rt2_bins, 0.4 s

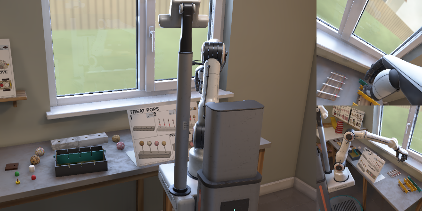R 695 -209 294, 9 0 -100, 99 -9 9, 15, tips 21 49 177, 33 84 178, 9 84 178, -14 57 94, -30 56 84. Base. Camera -1197 548 832, 92 -24 -30, -25 -97 2

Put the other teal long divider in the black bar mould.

0 161 67 92 127 129 125 227 128 128 128 128 128 128 128 128 128 128 128 128 128 128 128 128 128 128
